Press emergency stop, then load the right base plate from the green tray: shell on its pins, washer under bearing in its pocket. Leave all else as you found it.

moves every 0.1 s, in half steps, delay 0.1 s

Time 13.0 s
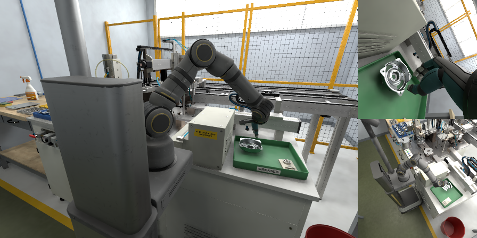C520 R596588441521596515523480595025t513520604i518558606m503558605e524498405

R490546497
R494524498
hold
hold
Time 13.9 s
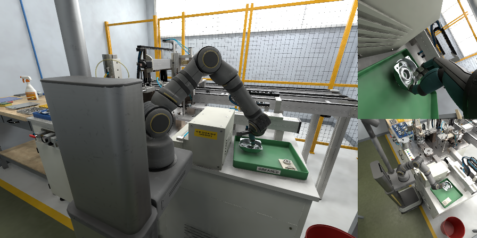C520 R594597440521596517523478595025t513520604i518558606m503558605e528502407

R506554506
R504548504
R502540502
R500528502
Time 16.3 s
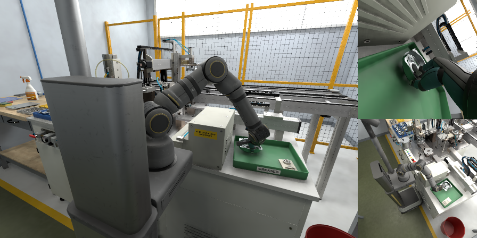C520 R596608441520596518522478595000t513532604i520541605m504545605e533509407

R532500462500480500500
R535498458500476500500
R539500453500476502500
R539500453500474502500
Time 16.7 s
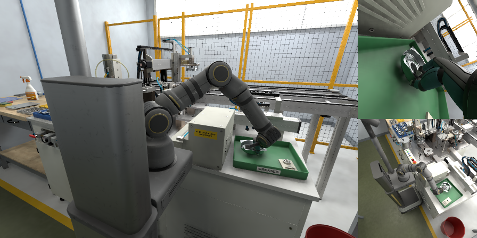C520 R602608435518596520510478597000t513532604i520541605m504545605e537514405

R537500454500476500500
R532498460500480500500
R524498470500484500500t502512496i497492497m500495498
R515498481t501504499i499498499m500498499
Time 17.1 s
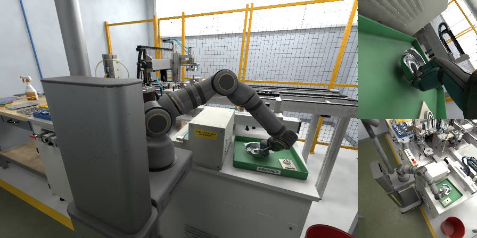C520 R607608428515596522499478598000t513532604i520541605m504545606e542520401

R507500490500494500500t500499500i501500500m500501500
Rt500499500i501502500
Rt500499499i502505501m500502500
Rt500499499i501504500m500503500
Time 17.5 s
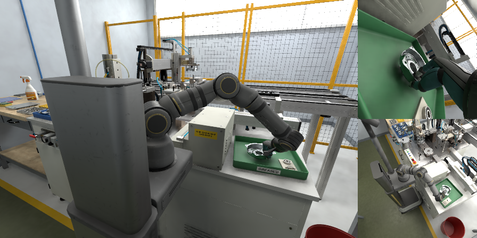C520 R608608427515596522497478597003t512529605i520541605m504547606e542522400

Rt500496500i502511501m500506500
Rt501489500i500519498m500511500
Rt500491501i499515499
Rt500496500i498509499
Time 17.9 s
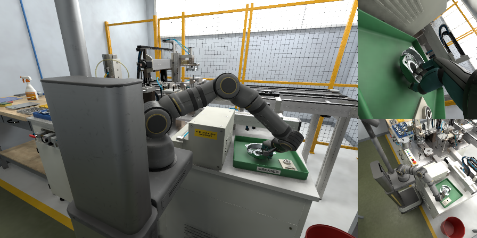C520 R608608427514596522497478597023t513521605i521556605m504556606e542522400

Ri497502501
hold
R500496502
R500478502
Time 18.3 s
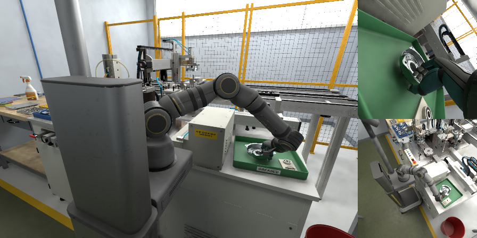C520 R608608427514596522497478597025t513520604i518558606m504558606e542522400

R498458506500500498500
R496442524496504492500m499500500
R493436551489506485500
R489450583480510475500
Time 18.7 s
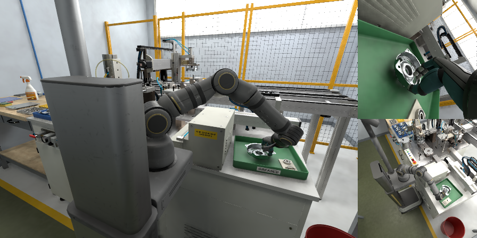C520 R607601430518596520497480598025t513520604i518558606m503558606e539516402

R487468605476514467500
R483484615474514464500e434450568
R483492613474514466500
R484496595478512471500
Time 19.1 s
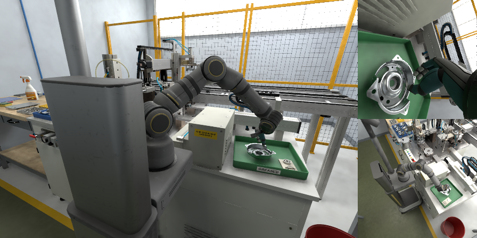C520 R606597446536593506502493600025t513521604i518558606m503558606e530507412

R487498575483510477500
R491498547489506485500
hold
hold
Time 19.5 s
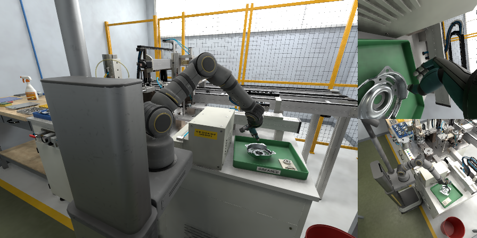C520 R605596455545589498505500600025t513521604i518558606m503558606e525505416

hold
hold
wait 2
R496500498500494502500
R490504495500486502500
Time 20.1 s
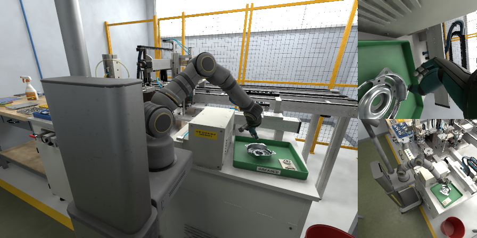C520 R604596455545589498505500600025t513521604i518558606m503558606e525505417

R481506489500476504500
R477512487500470504500
R481522489500470504500
R492534493498474504500
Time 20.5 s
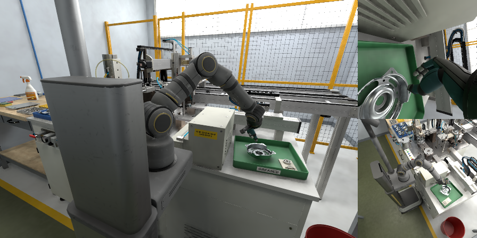C520 R601598454544590504492500600025t513521604i518558606m503558606e526506415

R500544496498482504500
R506548498
R506544500
R504538500
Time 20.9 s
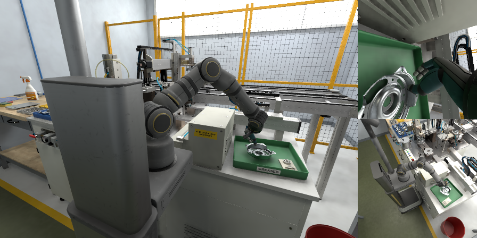C520 R602605453542591506484501599025t513521604i518558606m503558606e530511415

R502526500
hold
hold
Rt500503500i500496500m500496500
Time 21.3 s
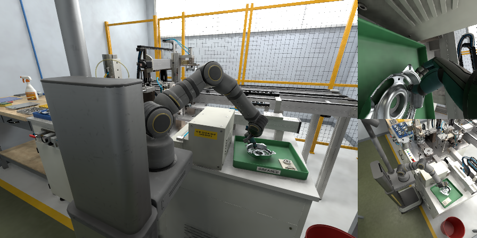C520 R602608453542591506484501599025t513521604i518558606m503558606e531513416

Rt500505500i500494500m500494500
Ri500493500m500494500
Rt500504500i500493500m500494500
Rt500504500i500493499m500494499
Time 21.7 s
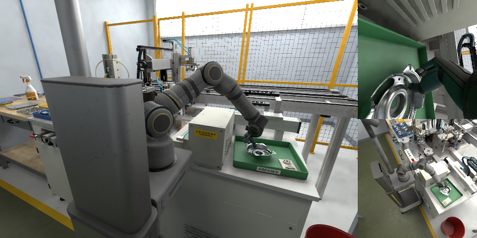C520 R602608453542591506484501599013t513525604i518551606m503552606e531513416

Rt500504500i500493499m500494499
Rt500504500i500494500m500494500
Rt500504500i500495500m500495500
Rt500505500i500500499m500495500
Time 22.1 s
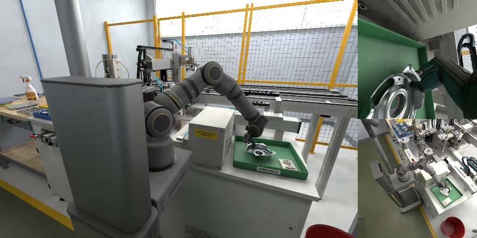C520 R602608453542591506484500599002t513530604i518545606m503545605e531513416

Rt500505500i500501499
Rt500501500i500499500m501500500
R500492500498500500500t502515494i499487496m501495497
R500484502494498502500t504529484i498477489m501489493
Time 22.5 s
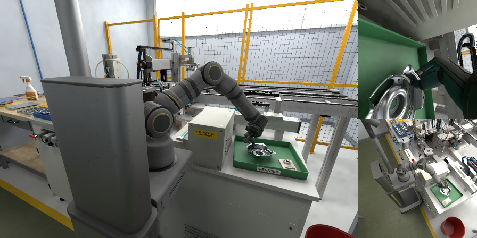C520 R602608453542591506484501599000t513533605i518543606m504543605e531513416

R500472502490498503500t506537474i497472482m501485490
R500462502486496505500
R500452502484496505500t506537475i497473483m500487493
R500444502484496505500
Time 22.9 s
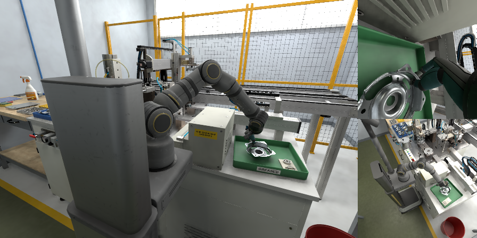C520 R602603453540592502482506598000t513534604i517542605m504540604e529511417

R500438502484496505500m501489494
R500434502486498505500
R500436500488498505500
R500446500490498505500
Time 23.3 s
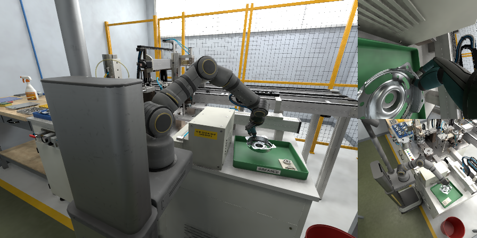C520 R602594453537593496480512597000t514533604i518542605m503539604e526507418

R502462500492498503500
hold
hold
hold
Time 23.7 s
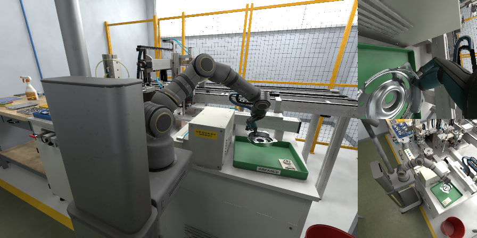C520 R602590453536593493479515597000t514533604i518542605m503539604e524506419

hold
R503474512498498500500
R504448526498494500500
R505414546500490500500
R500394562500484500500t504538474i497472482m501491494e487496513
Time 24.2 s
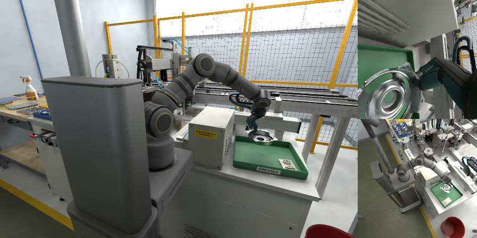C520 R602585455536593493477516596000t514533604i518542605m503539604e524506419

R491382575500482500500
R477380584498480500500
R462384589498478500500
R446392592498476500500
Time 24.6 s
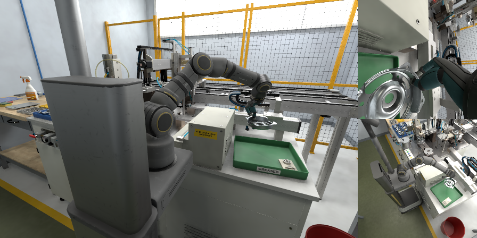C520 R601568467537593497468516594000t514534604i518542605m504539604e521505421

R428406595500474500500
R414422596500474500500
R400438595500476500500
R390450593500476500500
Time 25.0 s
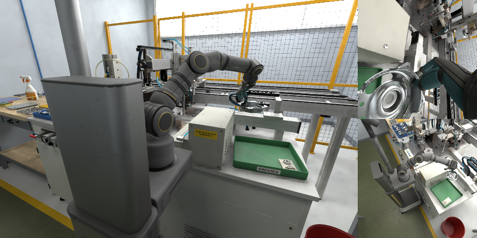C520 R590554482537593502456516588000t514534604i518542605m504539604e517503423

R381464588500476500500
R375474586500476502500e441480520
R373484582500478502500e439482518
R369492578500478500500
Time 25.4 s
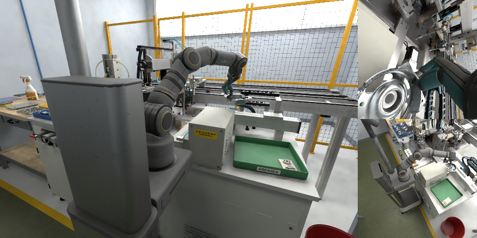C520 R572548495536593506445516582000t514534604i518542605m504539604e508500426

R368496574500478500500
R366500573498478500500
R364502571498478500500
R362502569498478500500
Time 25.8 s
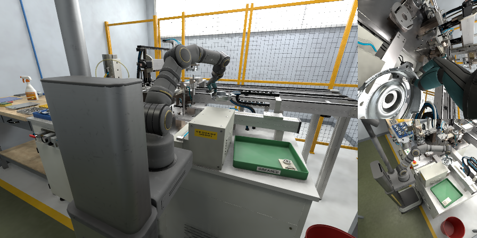C520 R551548507535593510436516575000t514534604i518542605m504539604e500497428

R362504565500476500500
R362506563500476502500
R361508559500476502500t503538474m501492495e453506517
R359510555500476500500
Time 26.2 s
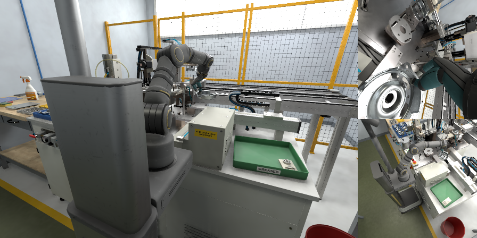C520 R530549518533593514427516567000t514534604i518542605m504539604e493497430

R357512549500474500500
R355514545500474500500
R354518537500474500500
R354520533500474500500
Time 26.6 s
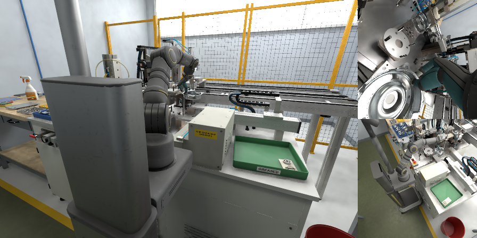C520 R508551526531593519419516556000t513534604i518542605m502539604e486499432

R353524527500472500500
R355524523500472500500
R363524519500474500500
R375522516500476500500
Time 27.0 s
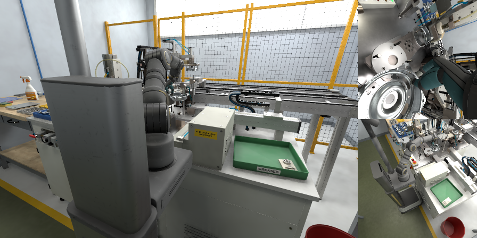C520 R485555530528593523412516544000t513534604i518542605m502539604e480501434

R397526513500480500500e465524516
R421528511500484502500
R448536507
R470538504500494500500
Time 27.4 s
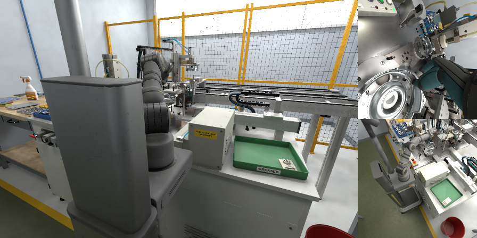C520 R469559533525593526408516535000t513534604i518542605m502539604e475504437

R486528501
hold
hold
hold
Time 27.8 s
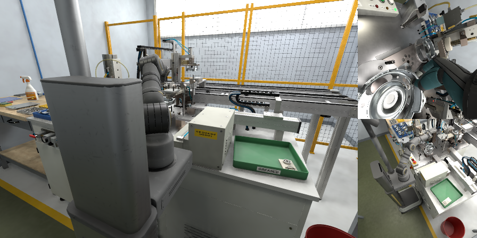C520 R466564533525593526407516533000t513534604i518542605m502539604e474505437

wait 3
R504498498
Rt503537474m502493496
hold
R504496498
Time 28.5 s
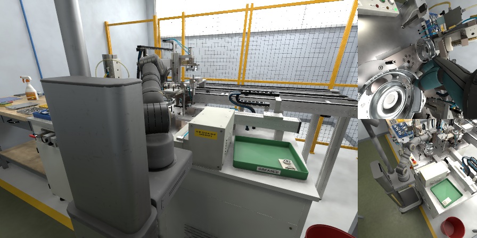C520 R466564533525593526407516533000t513534604i518542605m503540604e475505437

hold
hold
R494502492500496500500
R485506487500494500500
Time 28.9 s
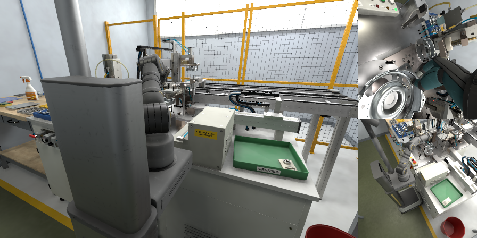C520 R466564533525593526407516533000t513534604i518542605m504540604e475505437

R479508483500492500500
R481508485
R485506489500494500500
hold
